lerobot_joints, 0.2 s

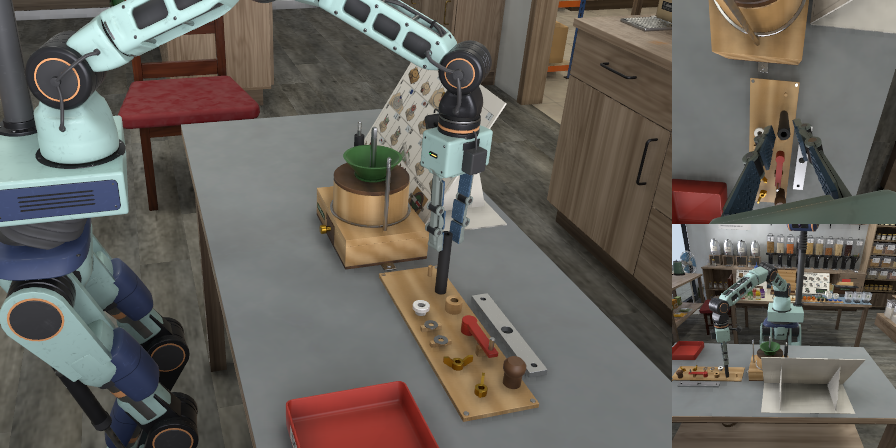R joints 15 57 -25 61 22 66 31, 605 -292 925, 0 0 -100, 94 35 0, 34. Torso joints 372. Base. Camera 146 -1240 1521, 24 84 -49, 97 -26 2
{"j1.pos": 14.8, "j2.pos": 57.1, "j3.pos": -24.6, "j4.pos": 60.8, "j5.pos": 22.3, "j6.pos": 66.3, "j7.pos": 31.4, "grip.pos": 25, "t1.pos": 372.3, "forward.pos": 0.0, "left.pos": 0.0, "turn_left.pos": 0.0}

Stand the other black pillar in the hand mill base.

{"j1.pos": 14.8, "j2.pos": 57.1, "j3.pos": -24.6, "j4.pos": 60.8, "j5.pos": 22.3, "j6.pos": 66.3, "j7.pos": 31.4, "grip.pos": 1, "t1.pos": 372.3, "forward.pos": 0.0, "left.pos": 0.1, "turn_left.pos": 0.0}
